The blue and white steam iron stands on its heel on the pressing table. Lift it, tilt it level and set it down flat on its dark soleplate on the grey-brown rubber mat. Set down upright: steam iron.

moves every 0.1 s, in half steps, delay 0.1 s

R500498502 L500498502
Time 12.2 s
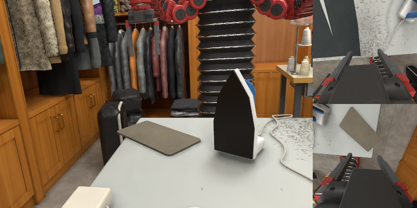C516 R489525487500600500402500521080e496463535 L630540455500600500402500521080e645478501

R502498502 L500498502
R510500497497496496500
R518502487495492493500
R531506478490486487500
R544510466485480482500
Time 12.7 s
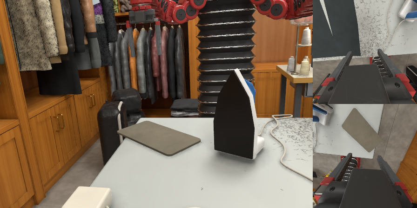C516 R493526483505600496401506515080e495465534 L630540455500600500402500521080e645478501

R555514458481474476500e492530489
R566516451476468471500e492538487 Le496502497
R577512445472466470500e492548487 Le496500497
R585510440465464466500e492562485 Le496498497
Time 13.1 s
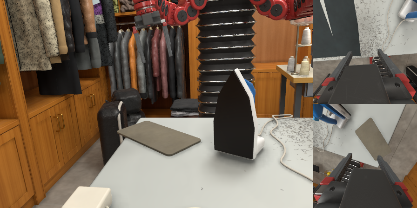C516 R506529474525596485403524493080e494472533 L630540455500600500402500521080e644479501

R588510438461462463500e494574487 Le496498497
R588508438456462461500
R589510442454464462500
R585510444451468464500
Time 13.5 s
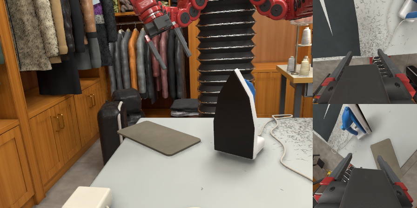C516 R519531464548584473414538466080e493485530 L630540455500600500402500521080e645479501

R580510449447472467500
R575512458447476467500
R566516465448480471500
R557520470448486473500e528620510
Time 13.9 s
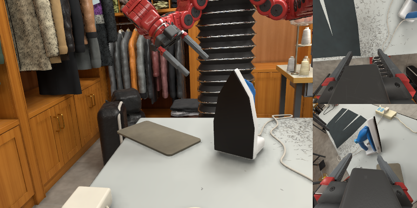C516 R533534455568561460430539441080e495504530 L630540455500600500402500521080e645479501

R550528479450490476500e534622516
R547534488453494480500e539620519
R540536495456498486500e540606525
R532538500460500489500e538598527
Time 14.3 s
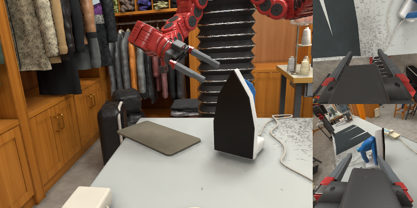C516 R541540452577539449437528427080e502525533 L630541455500600500402500521080e645478501

R529538506464502491500
R525538509471502492500
R522536511475504495500
R518530512479504497500
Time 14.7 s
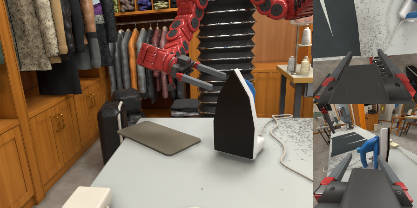C516 R546547453578525442438516423080e509540539 L630540455500600500402500521080e645478501

R514524512484502498500
R512518511488502500500
R507512509492502499500
hold
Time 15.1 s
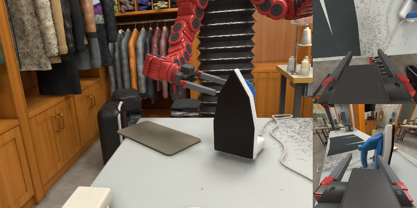C516 R548551454577520439436510423080e513546543 L630540455500600500402500521080e645478501

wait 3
R500498502
hold
R501496504
hold
hold
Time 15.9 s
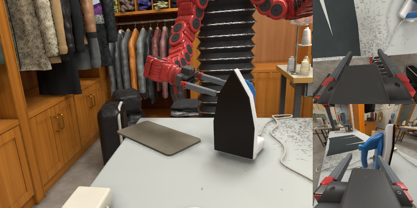C516 R548551455577519439436510424080e513547543 L630540455500600500402500521080e645478501

hold
R508512497500500500474
R519526489
R532536480
R540534470
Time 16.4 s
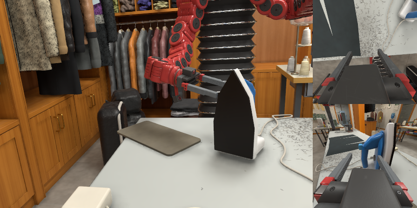C516 R551555453577519439437510423068e514547542 L630540455500600500402500521080e645478501

R550530463
R557522458500500502500
R555516458e521484459
R551512463e521482465
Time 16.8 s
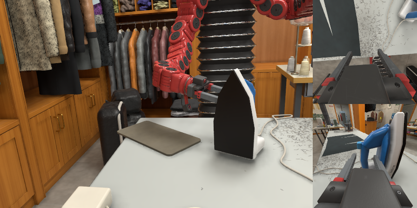C516 R560560446578518440437510423054e518545536 L630540455500600500402500521080e645478501

R542508468
R533506473
R524504481
R517500488
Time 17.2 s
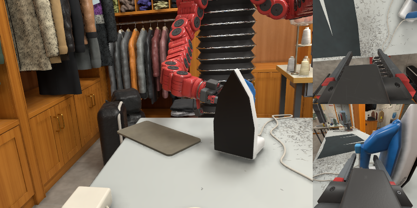C516 R568562440577519439437510423054e520542531 L630540455500600500402500521080e645478501

R509498495
hold
hold
R500498502500500500460
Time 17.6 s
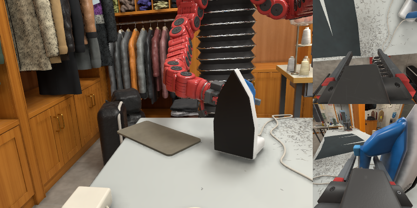C516 R569563439577519439437510423054e521541530 L630540455500600500402500521080e645478501

R500498502500500500460
R500498502500500500460
R501496504500500500460
R499496504500500500490
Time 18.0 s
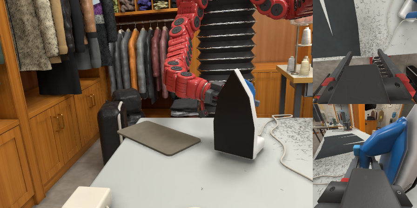C516 R569563438577519439437510423033e520541530 L630540455500600500402500521080e645478501

R499496504500500500490
R499496504500500500490
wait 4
R499486504
R499476504
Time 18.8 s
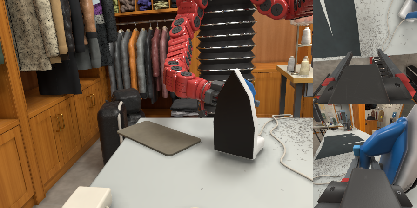C516 R569563438577519439437510423033e520541530 L630541455500600500402500521080e645478501

R495462505
R493450507
R485446508
R483450510494500503490
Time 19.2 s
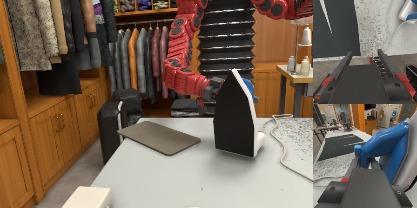C516 R568558439577520439437512424035e521540531 L630541455500600500402500521080e645478501

R487460510494500503490
R493474505494500501490
hold
hold
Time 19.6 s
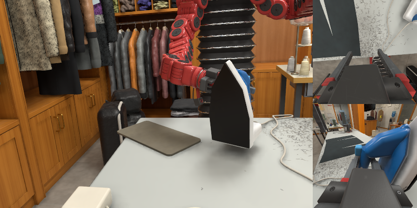C516 R566553440577519439437512423035e520540531 L630541455500600500402500521080e645478501

R499492504495502505500
hold
R501492504494500503500
hold
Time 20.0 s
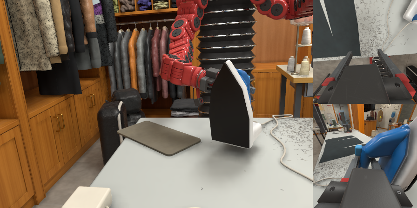C516 R566553440576520439436511424035e521540532 L630541455500600500402500521080e645478501

R499492504494500503500
hold
hold
hold
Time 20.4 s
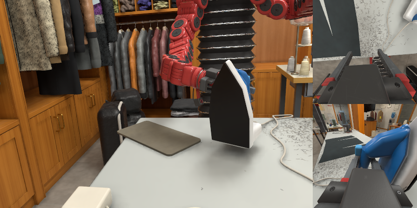C516 R566553440577519439436511424035e521541532 L630541455500600500402500521080e645478501

hold
R501490504
R501490504494500503500
hold
hold
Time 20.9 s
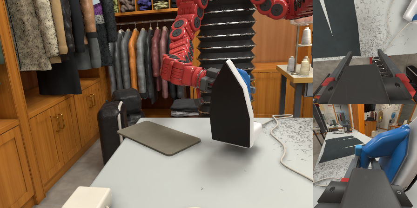C516 R566553440577519439436510424035e521541532 L630541455500600500402500521080e645478501

hold
R483480510500506500500
R464468515505514495500
R446458521511522488500
R441458524512524484500
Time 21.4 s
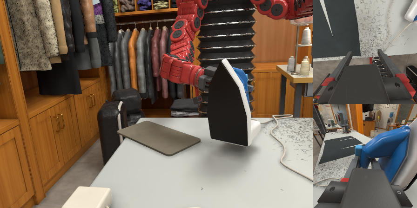C516 R562550441573520435432514428035e522543536 L630541454500600500402500521080e645478501

R437462525513526480500
R434466521513528480500
R434472521513530478500
R436474521513530476500
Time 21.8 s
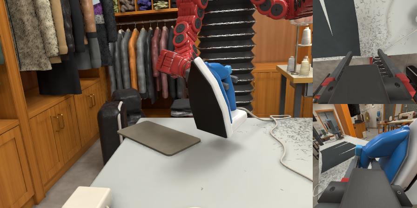C516 R550545445563518424423531444035e525547543 L630541455500600500402500521080e645478501

R440480520513530476500
R440480520511530476500
R444484520509530475500
R444486520508530473500
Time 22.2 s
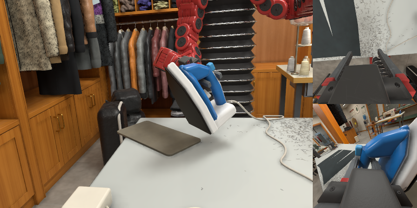C516 R539542449549517414420548463035e528550549 L630541455500600500402500521080e645478501

R446490517506530473500
R444488518504532473500
R448492517504532473500
R450494517504530471500
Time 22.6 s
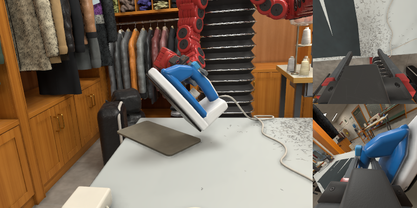C516 R529542452534514407425563482034e533552554 L630541455500600500402500521080e645478501

R450492517502530471500
R452498517500530472500
R454500516500532472500
R454498516498532470490
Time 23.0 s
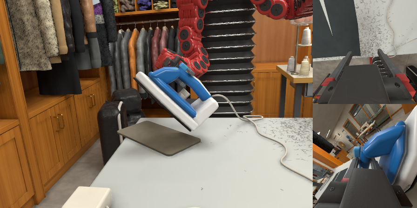C516 R519542455518511402435576497033e539554557 L630541455500600500402500521080e645478501

R456498516496532470500
R456500516494532471500
R458502518494532471500
R458502518494532471500
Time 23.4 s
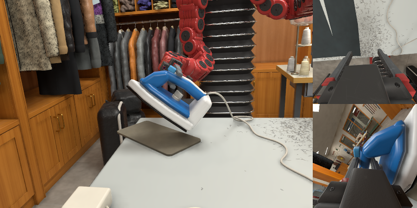C516 R512544457499507400451587507033e547554560 L630541455500600500402500521080e645478501

R460502518492532471500
R462504517490532471500
R464508517488530471500
R464506517488532471500
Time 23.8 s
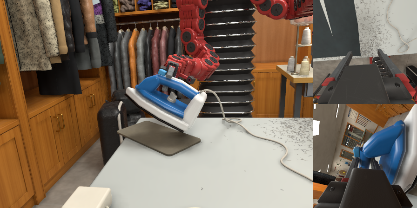C516 R504546460480504402469595510033e554553561 L630541455500600500402500521080e645478501

R466506515486532472500
R470508514484530472500
R474512514484530474500
R472514516482530474500
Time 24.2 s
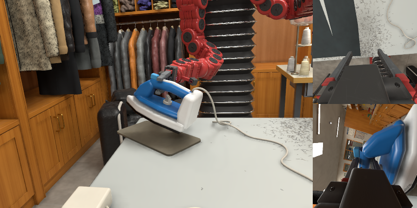C516 R498548462461500408487599505033e560553561 L630541455500600500402500521080e645478501

R476514515482530474500
R480518515480528474500
R482516513481524478500
R485518510483520482500
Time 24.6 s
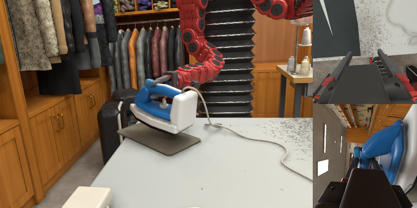C516 R493552464444496417501600495033e561557561 L630541455500600500402500521080e645478501

R489524510490512487500
R489528510
R493528509
R497520504
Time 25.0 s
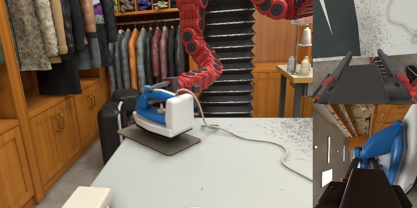C516 R490558465438496422506599490033e559561562 L630541455500600500402500521080e645478501

R501516504
R500512502
R499510504
R499506504
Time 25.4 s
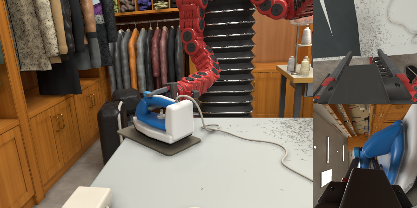C516 R490562465438496422506599490033e557564563 L630541455500600500402500521080e645478501

R501504504
R500502502496502497500
R500498502
hold
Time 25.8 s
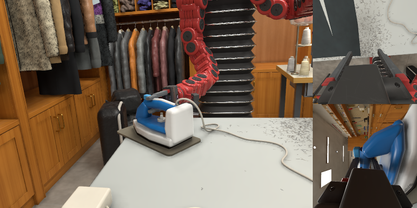C516 R490564466437496422507599490033e557565563 L630541455500600500402500521080e645478501

hold
R500498502499500496516
hold
R501496504
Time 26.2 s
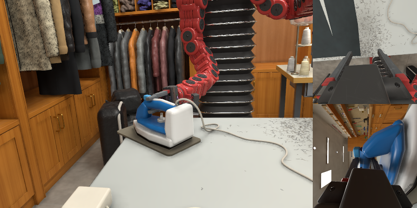C516 R490564465437497422508599490044e557564563 L630540455500600500402500521080e645478501

hold
hold
R500500500500498500500
R503498506
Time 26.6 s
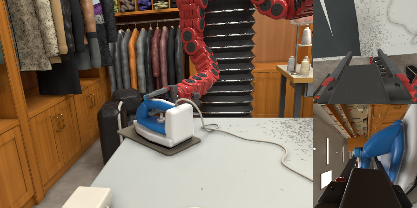C516 R490564465437497422508599490049e557565563 L630541455500600500402500521080e645478501

R510496511501500504500
R515496520
R522498529
R527500539
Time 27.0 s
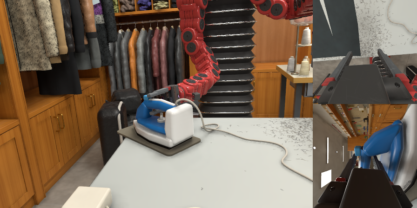C516 R492564468437497422507599490049e560565566 L630541455500600500402500521080e645478501

R536502546
R541496553498500500500
R546494560
R551486566498500500531
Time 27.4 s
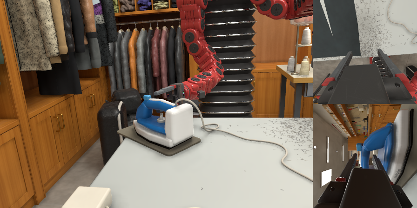C516 R500564477438497422507599491049e568565575 L630541455500600500402500521080e644478501

R551470566
R546458558
R534446546
R524454531
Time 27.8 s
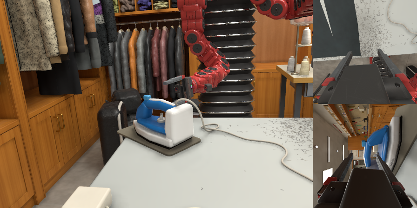C516 R508559487438498422508599491080e578560584 L630540455500600500402500521080e644478501

hold
hold
hold
hold
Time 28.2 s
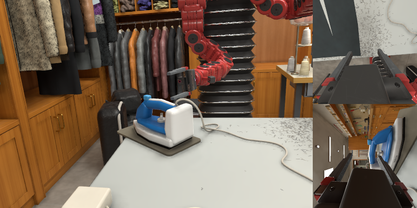C516 R510555490438497422507599490080e580558585 L630541455500600500402500521080e644478501

hold
hold
hold
hold
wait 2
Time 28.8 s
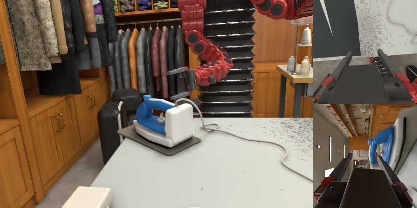C516 R510554490438496422507599490080e580558585 L630541455500600500402500521080e644478501

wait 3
R498500502
hold
hold
R500498502
hold
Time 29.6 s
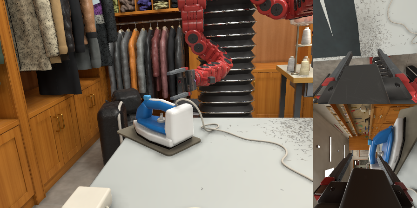C516 R510555490438496422507599490080e580558585 L630541455500600500402500521080e644478501

hold
hold
hold
hold
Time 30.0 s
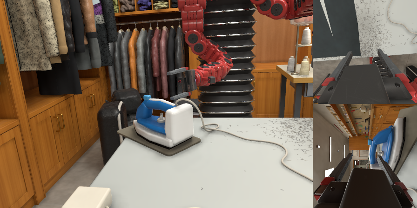C516 R510555490438496422507599490080e580558585 L630541455500600500402500521080e644478501

done
